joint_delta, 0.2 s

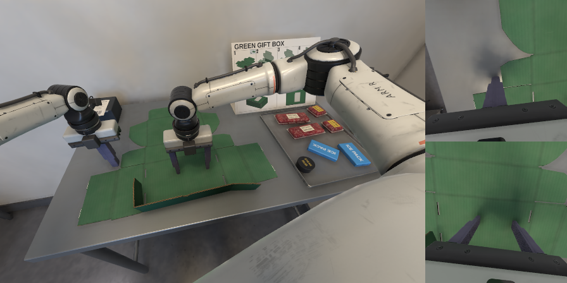R joints 92 30 -106 97 90 -75 83, 459 -123 15, 1 0 -100, -27 -96 0, 89. L joints 89 8 -109 45 103 -76 23, 606 114 12, 0 0 -100, -22 -98 0, 0. Torso joints 372. Base. Head -27 47. Camera 138 -36 491, 61 -31 -73, -46 -89 0

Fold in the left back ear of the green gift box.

R488501492496493510501501 L496487502489499498502501 T499 B500500500
